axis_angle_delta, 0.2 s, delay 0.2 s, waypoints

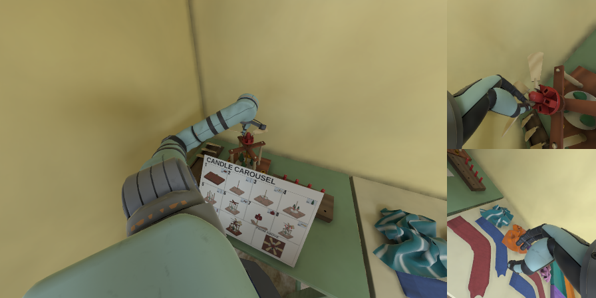R 482 -417 334, 9 -3 -100, 80 59 5, 32, tips 13 17 104, 20 61 105, 6 62 105. L 396 529 266, -13 16 -98, -75 -66 -1, 0, tips 13 -34 104, 14 -47 104, 6 -38 52. Base. Head 61 41. Camera 53 74 677, 34 66 -67, 87 -48 -4

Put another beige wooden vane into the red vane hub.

right position: 0.0 -0.1 -0.1; rotation: -0.10 0.75 -0.66 0.5; thumb: 0.0 0.0 0.0; index: 0.0 0.0 0.0; middle: 0.0 0.0 0.0
left position: 0.1 -0.4 -0.6; rotation: 0.94 0.31 -0.16 4.7; thumb: 0.4 -1.1 -0.4; index: 0.1 0.9 -0.4; middle: 0.0 0.0 0.1
base: 0.0 0.0 0.0
